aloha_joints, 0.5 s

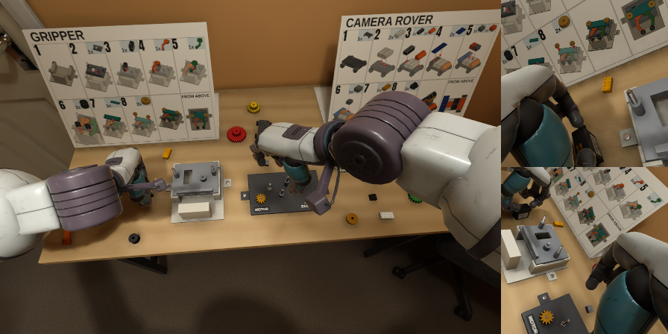R joints -2 127 37 116 113 -35 2, 694 -202 149, -1 0 -100, 71 70 0, 45, tips 20 13 151, 21 103 152, 8 54 93. L joints 116 44 -81 122 47 -100 94, 711 121 37, 2 0 -100, -93 -38 -2, 19, tips 25 -30 134, 25 -83 136, 8 -54 89. Torso joints 287. Base. Camera 456 -154 601, 49 1 -87, 3 -100 0
[2.028, 0.768, -1.416, 2.138, 0.818, -1.749, 1.648, 0.16, 0.025, -0.030, 0.134, 0.025, -0.083, 0.136, 0.008, -0.054, 0.089, -0.040, 2.220, 0.646, 2.032, 1.965, -0.607, 0.029, 0.38, 0.020, 0.013, 0.151, 0.021, 0.103, 0.152, 0.008, 0.054, 0.093, 0.287, 0.000, 0.000, 0.000]

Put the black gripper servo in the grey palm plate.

[2.044, 0.766, -1.396, 2.139, 0.842, -1.767, 1.638, 0.03, 0.025, -0.040, 0.130, 0.028, -0.071, 0.131, 0.008, -0.054, 0.082, -0.039, 2.219, 0.646, 2.033, 1.965, -0.607, 0.030, 0.37, 0.020, 0.013, 0.151, 0.021, 0.103, 0.152, 0.008, 0.054, 0.093, 0.287, 0.000, 0.000, 0.000]
